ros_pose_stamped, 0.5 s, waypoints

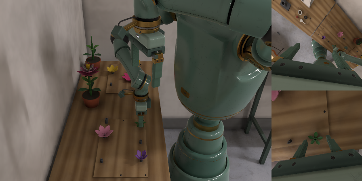R 297 -112 42, 0 0 -100, -39 -92 0, 64. L 436 180 487, 0 0 -100, 0 -100 0, 110. Base. Camera 736 739 858, -36 -74 -56, -90 43 1
right_pose: {position: {x: 0.2970, y: -0.1123, z: 0.0422}, orientation: {x: -0.980, y: 0.198, z: 0.001, w: 0.000}}
right_gripper: {position: 0.0638}
left_pose: {position: {x: 0.4364, y: 0.1801, z: 0.4873}, orientation: {x: 1.000, y: 0.001, z: 0.001, w: 0.000}}
left_gripper: {position: 0.1100}
base: {forward: 0.0000, left: 0.0000, turn_left: 0.000}

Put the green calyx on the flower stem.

right_pose: {position: {x: 0.2971, y: -0.1125, z: 0.0281}, orientation: {x: -0.980, y: 0.198, z: -0.002, w: 0.000}}
left_pose: {position: {x: 0.4363, y: 0.1801, z: 0.4874}, orientation: {x: 1.000, y: 0.001, z: 0.001, w: 0.000}}
